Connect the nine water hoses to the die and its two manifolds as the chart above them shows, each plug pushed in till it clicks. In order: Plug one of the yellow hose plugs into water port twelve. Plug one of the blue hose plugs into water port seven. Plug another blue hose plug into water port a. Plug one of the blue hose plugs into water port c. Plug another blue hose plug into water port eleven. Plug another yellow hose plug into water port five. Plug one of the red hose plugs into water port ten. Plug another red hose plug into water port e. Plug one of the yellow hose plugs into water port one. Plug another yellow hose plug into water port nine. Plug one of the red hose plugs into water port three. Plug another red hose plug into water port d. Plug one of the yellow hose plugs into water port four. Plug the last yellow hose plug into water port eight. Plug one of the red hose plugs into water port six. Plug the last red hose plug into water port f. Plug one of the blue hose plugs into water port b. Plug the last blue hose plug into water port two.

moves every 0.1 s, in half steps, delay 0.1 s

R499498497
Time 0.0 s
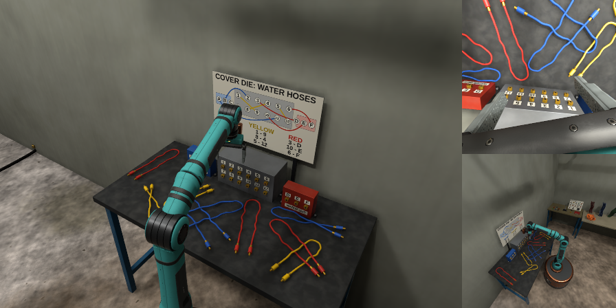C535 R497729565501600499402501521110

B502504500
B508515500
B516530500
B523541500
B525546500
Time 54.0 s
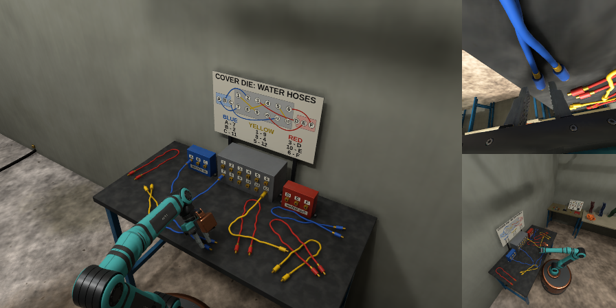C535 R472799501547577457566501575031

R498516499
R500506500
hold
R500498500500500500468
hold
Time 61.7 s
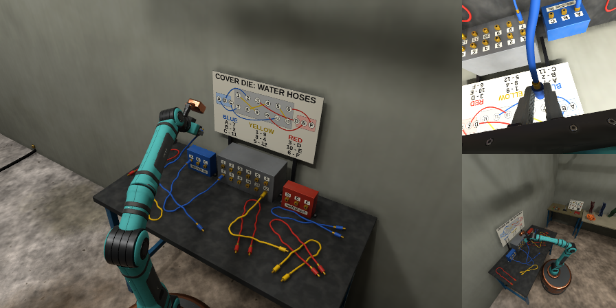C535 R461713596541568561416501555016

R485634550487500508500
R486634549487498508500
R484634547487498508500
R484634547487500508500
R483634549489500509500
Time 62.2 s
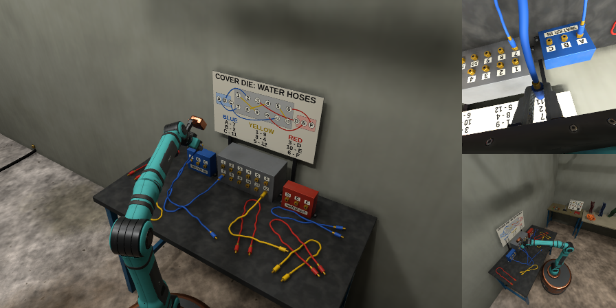C535 R458745608536576554416501554016

R482632551489500509500
R483626549490500508500
R486616541491500506500
R492606533
R497588525496500502500
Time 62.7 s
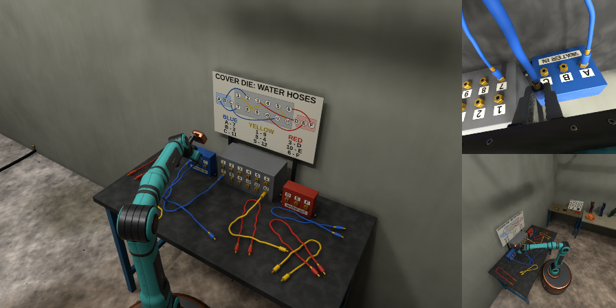C535 R455770618532582548416501554016

R505572518
R505554513
R506542509
R504524505
hold
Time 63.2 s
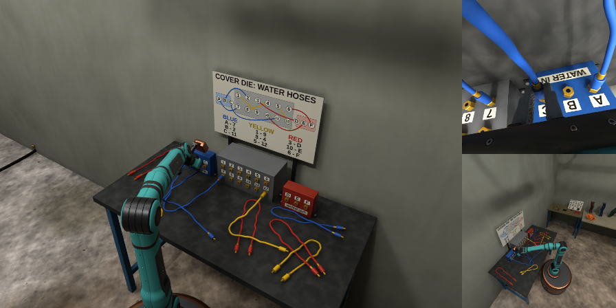C535 R455786623531583547416501554016

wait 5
R499496497
hold
hold
R500498500
R502498504
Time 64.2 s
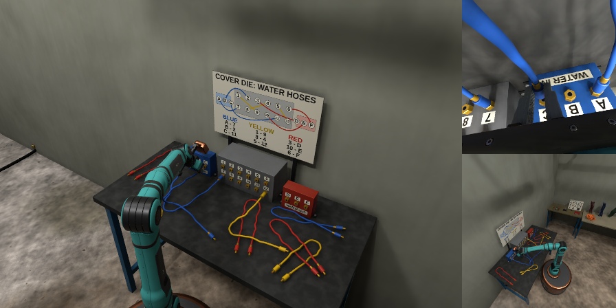C535 R456787623531583547416501554016

R504498508
R508498510
R508498510
R508498510
R508496510
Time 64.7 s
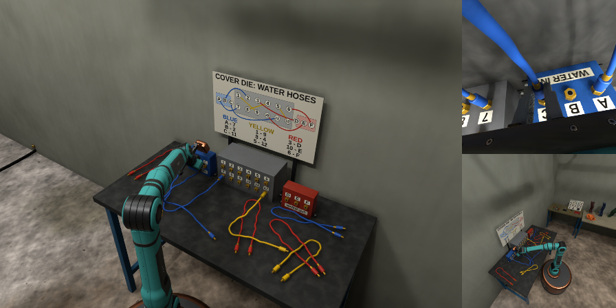C535 R457788625531583546416501554016

R508496510
R509498511
R509498511
R511498512
R511498512
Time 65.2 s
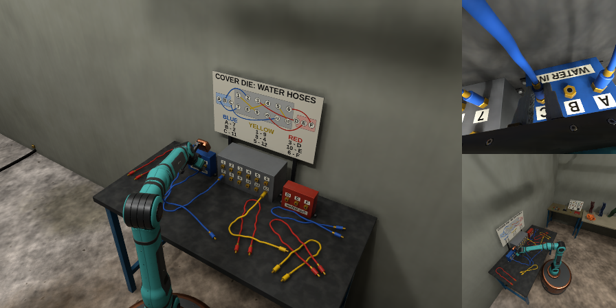C535 R458787627531583546416501554016

R511498515
hold
hold
hold
hold
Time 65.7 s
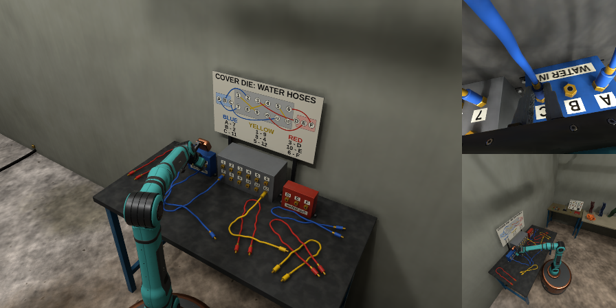C535 R459787628531584546416501554016

hold
hold
hold
hold
hold
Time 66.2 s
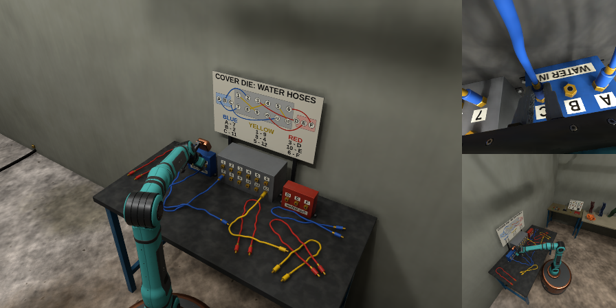C535 R459787628531584545416501554016

hold
hold
hold
hold
hold
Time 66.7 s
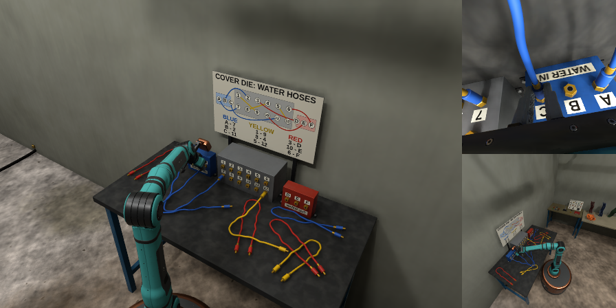C535 R459787628531584545416501554016

hold
R503498502
R499498497503500499519
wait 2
R499496494
R497494493
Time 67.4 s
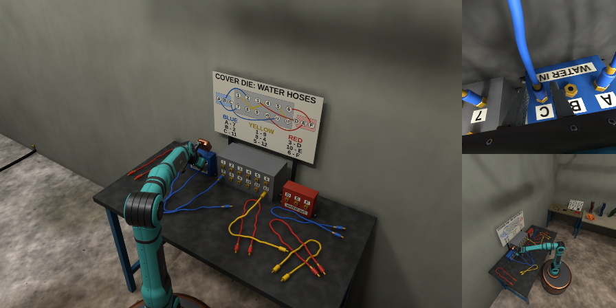C535 R459788628531583546416501554035

R494480488
R491462477501502498500
R494448449503516499500
R500448420504534498500
R510464398505552496500
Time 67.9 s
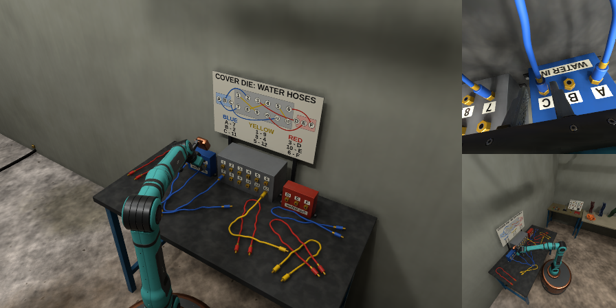C535 R458781621535582545420501561035

R518482386503564495500
R524498381503570495500
R526504374502572494500
R526506370503572492500
R526508370501572491500
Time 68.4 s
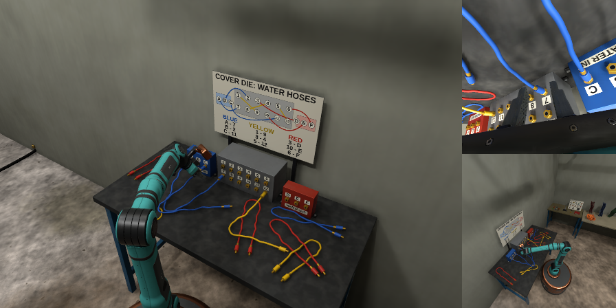C535 R462779598553580528454500589035

R525508369501572491500
R526510367498574492500
R525508364498574492500
R525508364496574492500
R522508365496572492500
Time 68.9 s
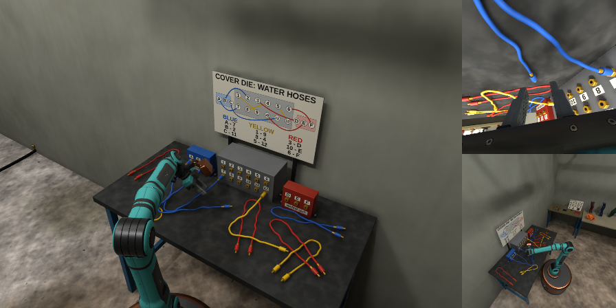C535 R467781570564576497505500600035

R521506367496572492500
R520504368496574492500
R520504368495574494500
R520502373493572495500
R517502376493570495500
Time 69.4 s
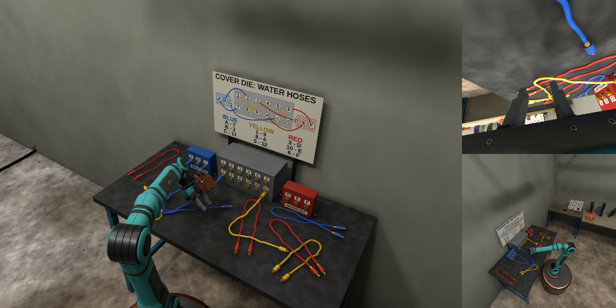C535 R471783542557573463554500584035

R514512391493562495500
R511524413493550495500
R507534444494532498500
R503538471496518499500
R501526488
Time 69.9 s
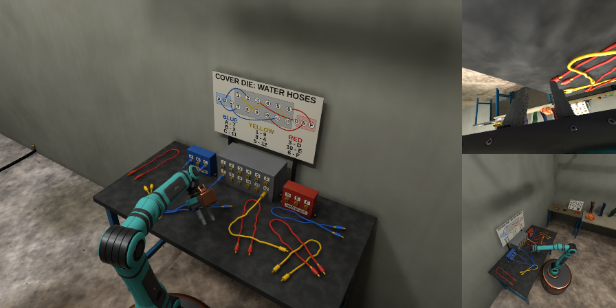C535 R474788523541570441582501558035

hold
hold
hold
R500478500
R503458507500494500500
R513456531500476500500
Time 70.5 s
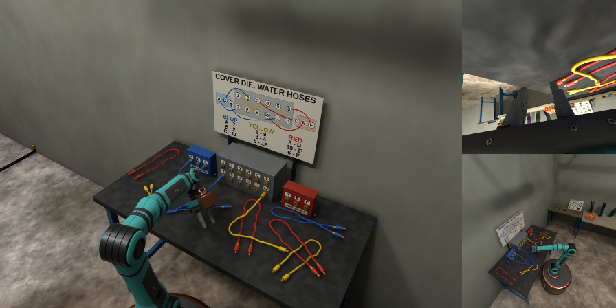C535 R474789522540570440582501557035

R522472559500454500500
R530492586500436500500
R535504601500426500500
R536506610503424499500
R537502615503422499500
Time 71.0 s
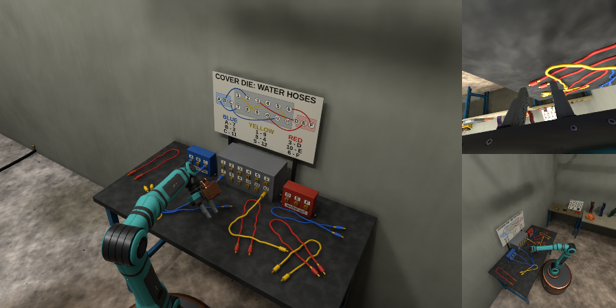C535 R479784535557570456560502580035

R534496613503422499500
R532492609503422499500
R526498596503430499500
R520508580503440499500
R514524551503460499500
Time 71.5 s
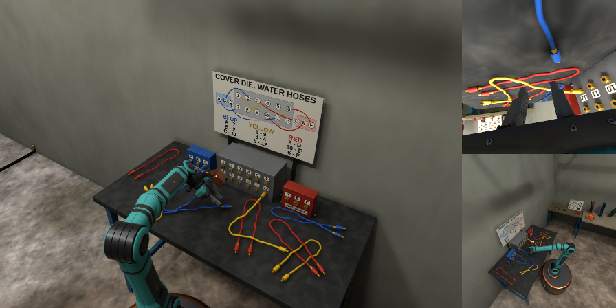C535 R486784559571570492509502600035

R506534526
R502528508
R499516502
hold
hold
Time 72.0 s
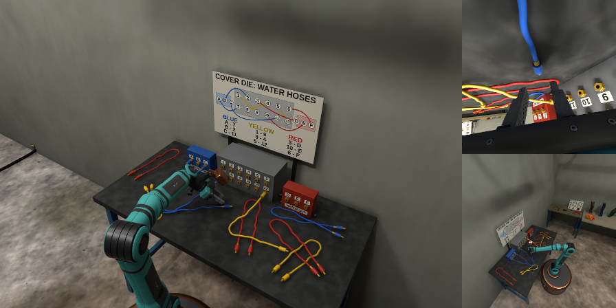C535 R488790566571570505492501600035

R499498497
hold
R506504499
R514518500499504497500
R522532503499506497500
R527542504501508496500
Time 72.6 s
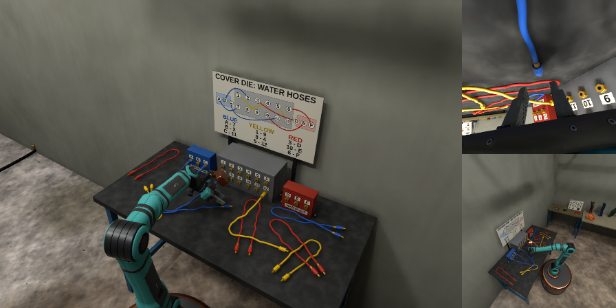C535 R489791566572570504493501600035

R522544503
R514540500
R506532499500502500500
R501526498
R501518498
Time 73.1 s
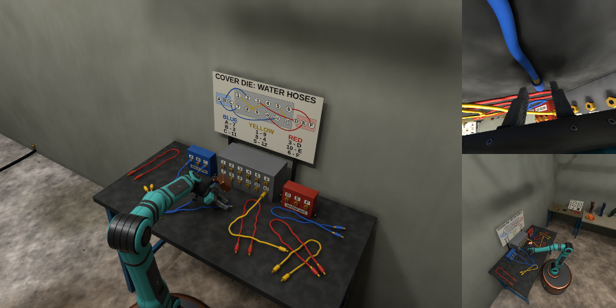C535 R493800567573569502496501600035

R499510497
hold
hold
R498498499500500500464
hold
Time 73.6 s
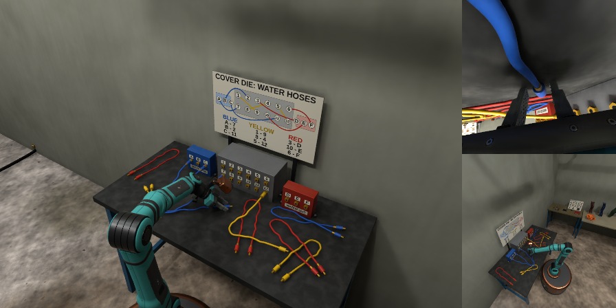C535 R493802567573569502496501600032

hold
hold
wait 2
R501480498
R503460499501498498500
R515436503501486498500
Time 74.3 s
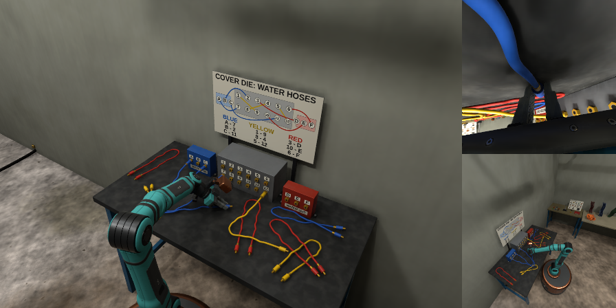C535 R493801567573569502496501600016

R528428505500472500500
R546436510500456500500
R559450514502446501500
R568462518502440501500
R571464520502438501500
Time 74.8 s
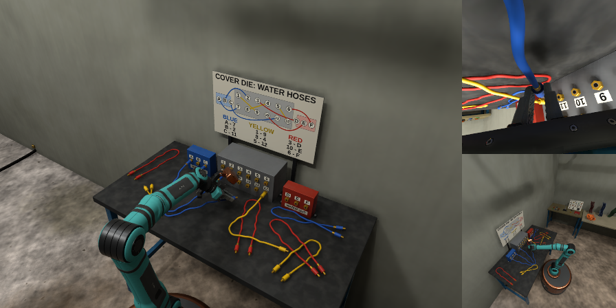C535 R501789569569569520471501596016

R567466519502442501500
R562468516501446498500
R554470513501450498500
R549472510501454498500
R546472507502456501500
